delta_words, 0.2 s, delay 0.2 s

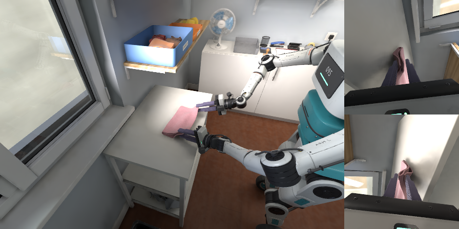R 157 707 861, -92 32 22, 31 95 -7, 27. L 35 714 648, -73 33 60, -25 -94 21, 27. Base. Camera 1545, -2 66 75, 100 2 0

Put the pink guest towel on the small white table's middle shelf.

R right 5 down 2 near 2 tipaway 0 L right 5 near 3 B500500500
